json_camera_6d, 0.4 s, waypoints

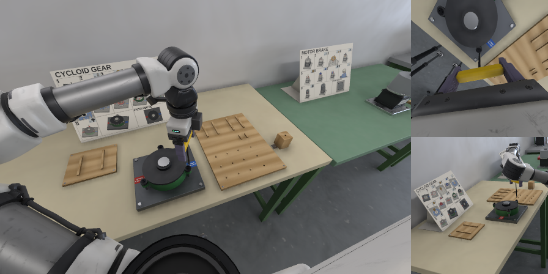R -55 22 483, 0 70 71, 19 -70 69, 84. Base. Camera 535, 0 -70 -72
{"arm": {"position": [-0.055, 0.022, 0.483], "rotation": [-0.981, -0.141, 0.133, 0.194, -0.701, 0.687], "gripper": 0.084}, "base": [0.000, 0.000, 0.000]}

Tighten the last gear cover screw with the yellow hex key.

{"arm": {"position": [-0.060, 0.032, 0.492], "rotation": [-0.984, -0.129, 0.121, 0.177, -0.703, 0.689], "gripper": 0.074}, "base": [0.000, 0.000, 0.000]}
